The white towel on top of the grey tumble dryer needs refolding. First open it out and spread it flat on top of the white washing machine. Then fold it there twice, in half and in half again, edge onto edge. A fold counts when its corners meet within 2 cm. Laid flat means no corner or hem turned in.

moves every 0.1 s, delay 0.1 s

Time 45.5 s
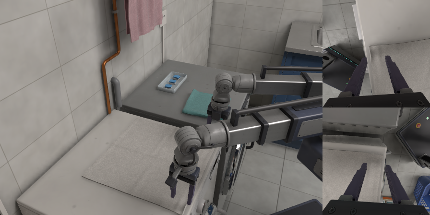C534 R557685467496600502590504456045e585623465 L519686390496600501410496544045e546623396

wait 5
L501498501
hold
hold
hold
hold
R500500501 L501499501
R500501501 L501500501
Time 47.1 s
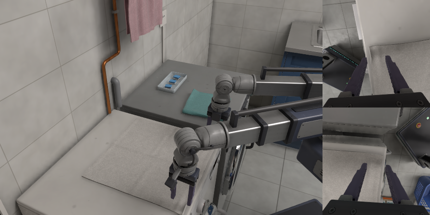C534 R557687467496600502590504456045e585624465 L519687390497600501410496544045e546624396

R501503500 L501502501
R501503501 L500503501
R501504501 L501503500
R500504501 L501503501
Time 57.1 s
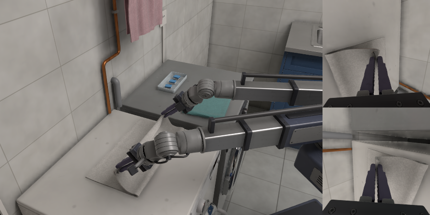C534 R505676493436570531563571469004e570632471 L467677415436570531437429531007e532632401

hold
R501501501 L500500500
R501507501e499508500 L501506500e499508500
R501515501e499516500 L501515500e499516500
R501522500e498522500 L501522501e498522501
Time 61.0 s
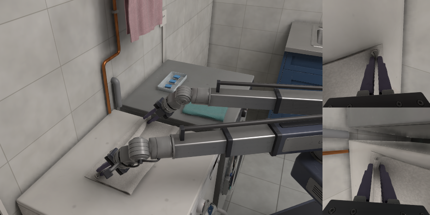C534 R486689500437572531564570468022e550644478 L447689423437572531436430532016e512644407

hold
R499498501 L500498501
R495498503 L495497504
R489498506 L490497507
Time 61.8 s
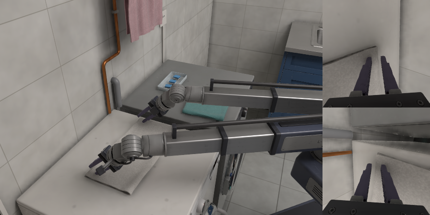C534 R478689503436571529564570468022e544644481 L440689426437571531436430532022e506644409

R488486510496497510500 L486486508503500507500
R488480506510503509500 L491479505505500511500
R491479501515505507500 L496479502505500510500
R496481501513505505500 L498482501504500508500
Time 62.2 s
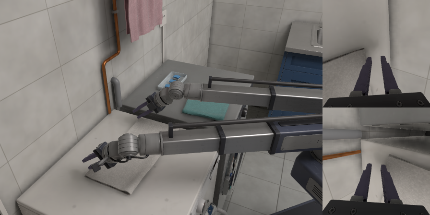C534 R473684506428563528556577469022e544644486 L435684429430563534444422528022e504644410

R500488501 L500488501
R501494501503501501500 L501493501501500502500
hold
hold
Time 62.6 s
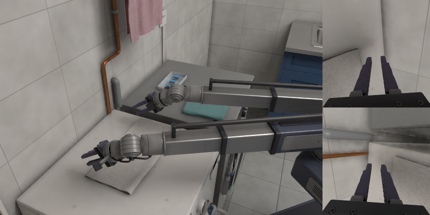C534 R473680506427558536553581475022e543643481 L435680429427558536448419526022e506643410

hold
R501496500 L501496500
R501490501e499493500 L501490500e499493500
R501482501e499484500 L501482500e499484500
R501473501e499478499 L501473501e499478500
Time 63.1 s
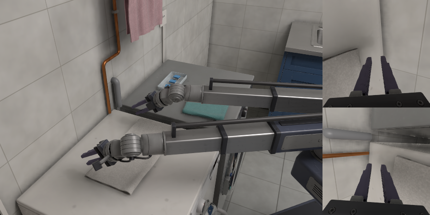C534 R472678506427558536552582475022e544643481 L435679429427558536448419526022e506643409

R501469500e501476498 L501468501e501476499
R501469500e501477498 L500468501e501477499
R501471500e500477499 L500470500e500477499
R500471501e499477499 L501471500e499477499
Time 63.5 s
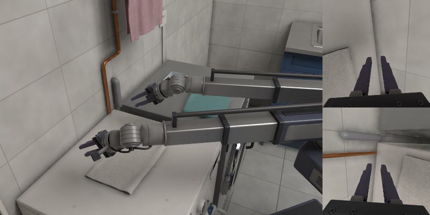C534 R473668506426557536551582475022e544633481 L434668429426557536449418525022e506633409

R500474501e498477500 L501474500e499477500
R501481501e497479501 L501480501e497479501
R501490501
hold
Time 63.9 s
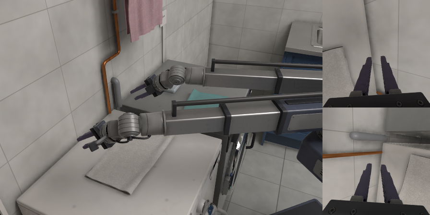C534 R473659506427558536552581475022e544623481 L435659429427558536448418526022e506623409

R501499500
R501498500
L501497500
R501498500500500500503 L501497500500500500503
R512499502497502501500 L504502498502497496500
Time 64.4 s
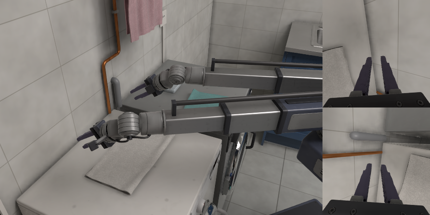C534 R472659506427558536552582475022e544623481 L434660429427558536448419526022e506623409

R529501506492506502506 L509510496506493489505
R546502509488509503500 L514517493509488483500
R557503511485511504503 L517521491510484478507
R562504511484512504500 L518523489510482476500
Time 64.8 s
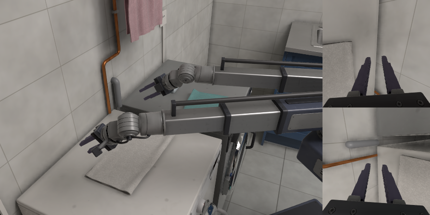C534 R485661509428560535547579461031e553623482 L438665427433567533433427511030e505623409

R564504512484512504503 L518522489510481476500
R563504512484513504500 L518520489508480477500
R563505512484513504504 L519519489507479477505
R562505512484513503500 L519517490506478477500
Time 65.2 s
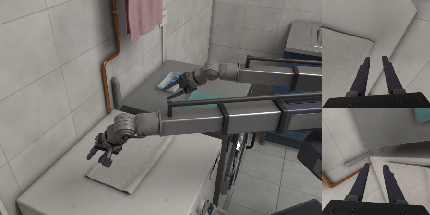C534 R511663513430563534533570436038e577623487 L445674422449582527414453481035e503623408

R563505512484513503503 L518515489505477477503
R563505512484514503500 L518513490504476478500
R564505512484514504504 L518511490502476479503
R564505512485514504500 L519510490501475480500
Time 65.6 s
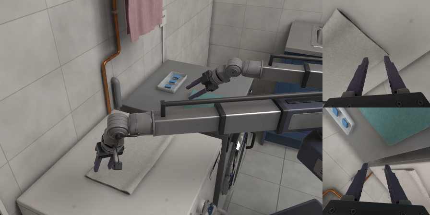C534 R540665519434568531513552415045e606622493 L454682417472594519417486446042e497622408

R562505512486514503503 L518508489499475480503
R563505512485514503500 L518506489498474480500
R563505512485514503500 L518503490497474481500
R555504510487513503500 L516501492496478484500
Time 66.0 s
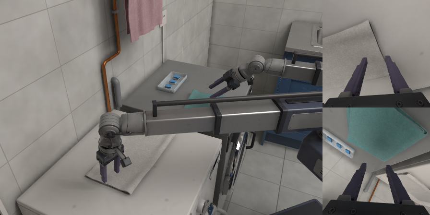C534 R566668524437572529493533406048e629623497 L461685413493599511441505420045e491623409

R542503508491510502500 L513499493496483488500
R526502505494506501500 L508499496497489492500
R511501503497503500503 L504498498499495497500
R503500501499501500500
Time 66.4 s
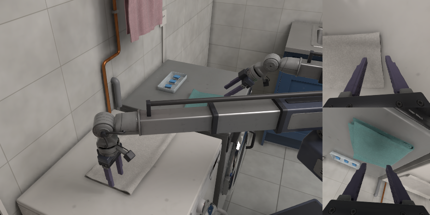C534 R577669526438573528483523404048e639623498 L464685411504600507456508410045e488623409

hold
hold
hold
R501499501
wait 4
L494498506
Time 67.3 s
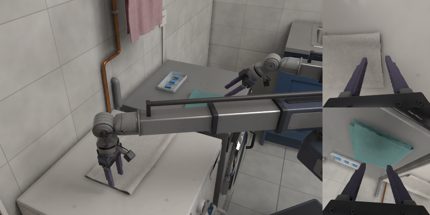C534 R578669526438573529483523404051e639623498 L464685411503600507456508410045e488623409

L487498511
L483498514
L484498513
L491498508
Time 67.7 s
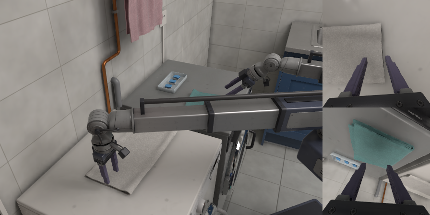C534 R578669526438573529483523404051e639623498 L459685415503600507456508410045e483623412

hold
L501498501
hold
hold
hold
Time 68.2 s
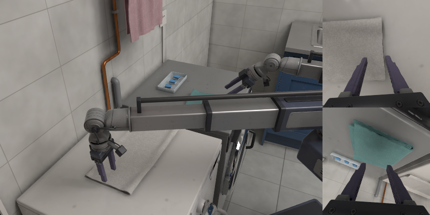C534 R578669526438573529483523404051e639623498 L457685416503600507456508410045e481623413

hold
R501500500 L501499500
R500501500 L501500500
R500501500 L501500500
R501502501 L500501500
R501502501 L500501501
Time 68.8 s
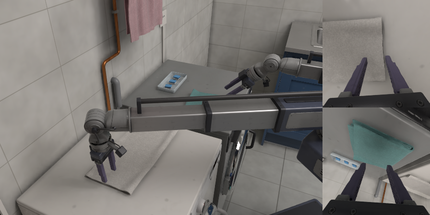C534 R578669526438573529483523404051e639623498 L457686416503600507456508410045e481623413

R501503501 L501502501
R501503500 L501502501
R501504500 L501503500
R501504500 L501503500
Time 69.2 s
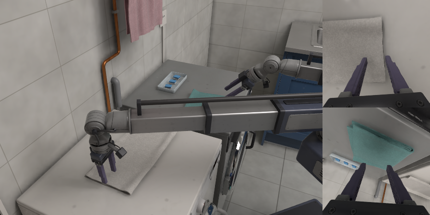C534 R578671526438573529483523404051e639625498 L457688416503600507456508410045e481625413

R501504501 L501503500
R501504501 L501503501
R501504501 L500503501
R500504500 L500503501
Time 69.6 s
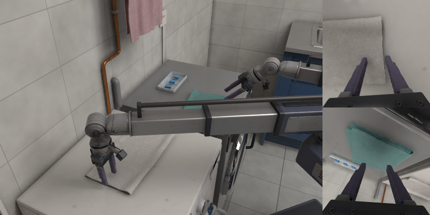C534 R578673526438573529483523404051e639627498 L457690416503600507456508410045e481627413

R501505500 L501503500
R501505500 L501504500
R501504501 L501503500
R500504501 L501503501
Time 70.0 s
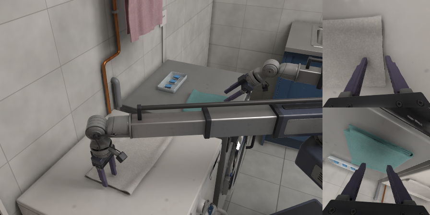C534 R578676526438573529483523404051e639630498 L457692416503600507456508410045e481630413

R501504501 L501503501
R501504500 L501503501
R501503500 L500502500
R501502500 L500501500
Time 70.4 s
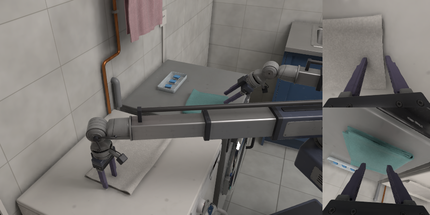C534 R578677526438573529483523404051e639631498 L457694416503600507456508410045e481631413

R501502501 L501501500
R500502501 L501501500
R501499500 L500498500
hold
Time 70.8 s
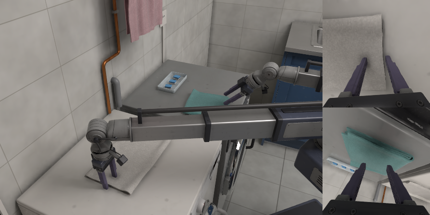C534 R578678526438573529483523404051e639632498 L457695416503600508456508410045e480632413

hold
R500499501
L501498501
L501498501500500500490
L501498501500500500490
L501498500500500500490
hold
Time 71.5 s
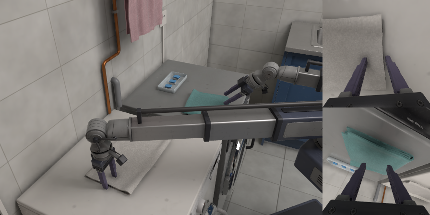C534 R578678526438573529483523404051e639632498 L457695416504600508456509411044e480632413

hold
L500498500499500500490
L500498500499500500490
L500498500499500501490
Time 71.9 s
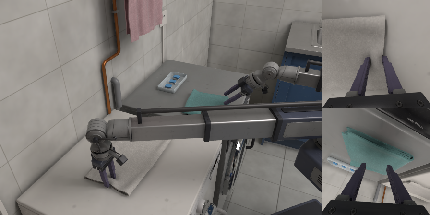C534 R578678526438573529483523404051e639632498 L457695416504600508456509411025e480632413

L500498500500500501490
L501498500500500500491
L500498500500500500492
L500499500499500500495
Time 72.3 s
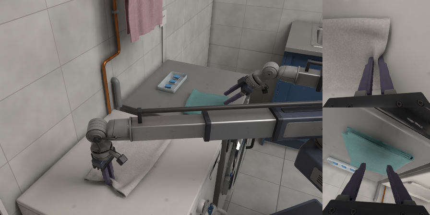C534 R578678526438573529483523404051e639632498 L458695416504600508456509411009e480632413

hold
hold
L500499500499500501500
L501500500494500503500
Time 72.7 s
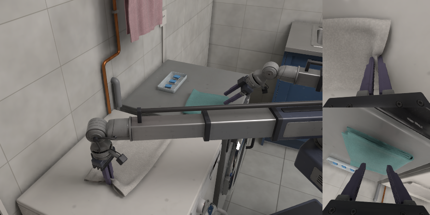C534 R578678526438573529483523404051e639632498 L457695416504600507456508410007e480632414

L501499501488500506500
L502497502482500509500
L502494504479500511500
L504489506477500511500
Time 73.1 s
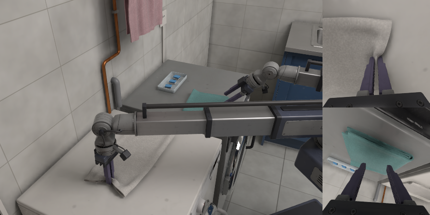C534 R578678526438573529483523404051e639632498 L458694416497600493456492410007e485632421

L505483508476501512500
L506478511476501512500
L508473515477500512500
L512469523477500512500
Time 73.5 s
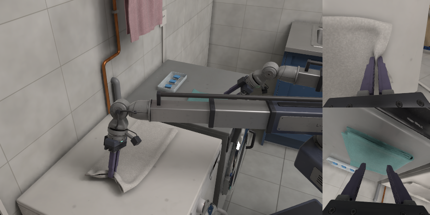C534 R578678526438573529483523404051e639632498 L459689419481591462460458419007e496632441

L516465530477500512500
L519464537478500511500
L521465541481500510500
L523469544484500508500
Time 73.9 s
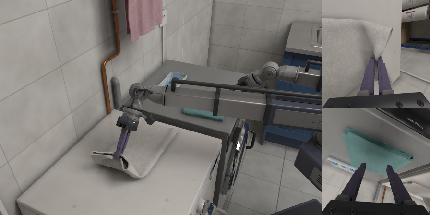C534 R578678526438573529483523404051e639632498 L466675433468568435470427439007e512632470

L524473547487500506500
L525479549490500505500
L526485550493500503500
L526496550499499501500
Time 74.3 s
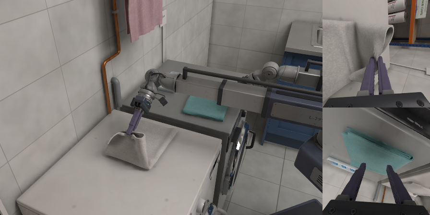C534 R578678526438573529483523404051e639632498 L475666453462554425476416452006e523632491

R501499500 L526507551504499498500
L526519550510500495500
L525526547514500493500
L520526536515500492500
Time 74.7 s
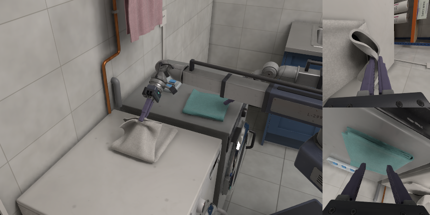C534 R578678526438573529483523404051e639632498 L485670473465561429473421445006e529632505

L513522524513500493500
L507513513508500496500
hold
hold
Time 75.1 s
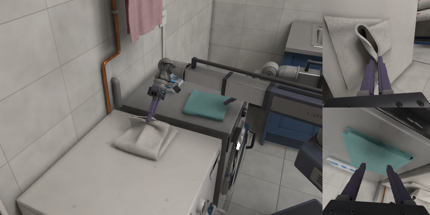C534 R578678526438573529483523404051e639632498 L490678482470573439468432434006e530632507

L501500500
L501500500501500500500
hold
L501499500
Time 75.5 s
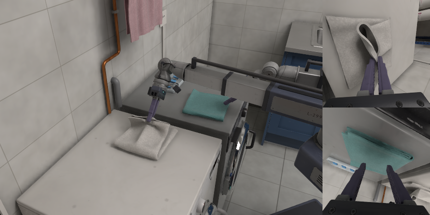C534 R578678526438573529483523404051e639632498 L490678482470574439468432434006e530632506

hold
hold
L501499499
hold
